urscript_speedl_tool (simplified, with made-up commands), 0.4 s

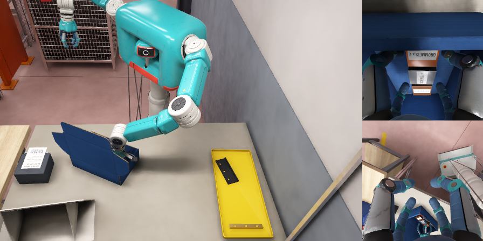R -520 733 1274, -9 99 -9, 97 7 -25, 39, tips 0 -26 123, 27 0 123, 0 26 123, -26 0 123. L -237 1018 755, -23 97 10, 35 18 -92, 80, tips 0 49 123, 49 0 123, 0 -45 123, -45 0 123. Base. Camera 1061, 5 70 72, 100 -7 0

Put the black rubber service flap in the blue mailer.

right: speedl(in_tool([0.000, 0.000, 0.000, 0.00, 0.00, 0.00]), a=5)
right: rq_move(176)
right: set_thumb([0.000, 0.000, 0.000])
right: set_index([0.000, 0.000, 0.000])
right: set_middle([0.000, 0.000, 0.000])
right: set_ring([0.000, 0.000, 0.000])
left: speedl(in_tool([-0.005, -0.010, -0.040, 0.00, 0.00, 0.00]), a=5)
left: rq_move(89)
left: set_thumb([0.000, 0.000, 0.000])
left: set_index([0.000, 0.000, 0.000])
left: set_middle([0.000, -0.004, 0.001])
left: set_ring([0.000, 0.000, 0.000])
set_base([0.000, 0.000, 0.000])
